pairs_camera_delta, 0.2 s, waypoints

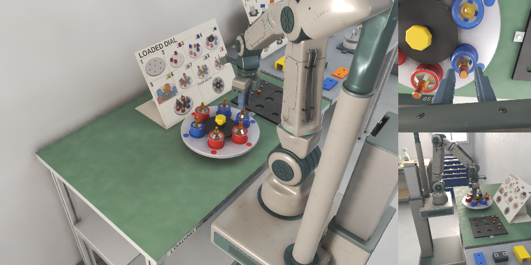R 155 -99 1276, 0 77 64, 55 -54 64, 27. Base. Camera 885, 0 -76 -64

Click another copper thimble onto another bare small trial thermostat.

position x=+10 y=-43 z=-3 rotation rx=+0.0 ry=+0.4 rz=+0.3 grip=+1
